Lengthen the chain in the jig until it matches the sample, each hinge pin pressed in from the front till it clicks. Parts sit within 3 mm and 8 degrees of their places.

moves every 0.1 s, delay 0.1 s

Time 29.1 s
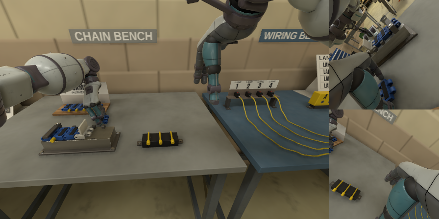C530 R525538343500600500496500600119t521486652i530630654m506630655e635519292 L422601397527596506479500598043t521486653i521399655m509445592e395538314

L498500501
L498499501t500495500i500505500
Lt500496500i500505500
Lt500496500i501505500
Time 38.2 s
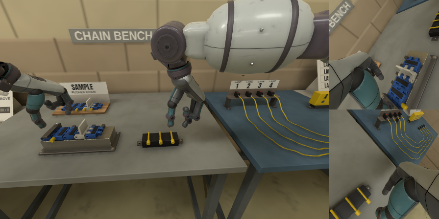C530 R510574351472595484590532530020t521526653i523580655m508555593e606509310 L401573355485599507454499411043t521486653i521399655m509446592e332534238

R493528504498521505500t500501500i500498500e497515507 L447501497496526495500m500500501
R495529503498514503500t500507498i501492498m500500498e498514506 L447503497495526495500
R497523501499506502500t500502500i500501500m500500499 L448504498495525496500
R499514500t500505500 L449512497495524497500
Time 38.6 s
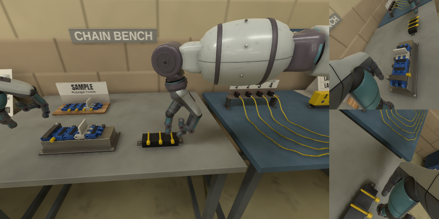C530 R507585353464593490593537506009t521534653i524574654m508555592e605514312 L379573353495600506425500434043t521486653i521399655m509446593e330538229

Rt500499500i499503500m500500501 L452521497495524497500
R500500500500500500500t501507498i501492498m500500499 L461532498495519498500
Rt500501500i500501500m500500501 L472540500496514499500e502503515
Rt500502500i500500501m500499500 L485538500497508501500e502502509
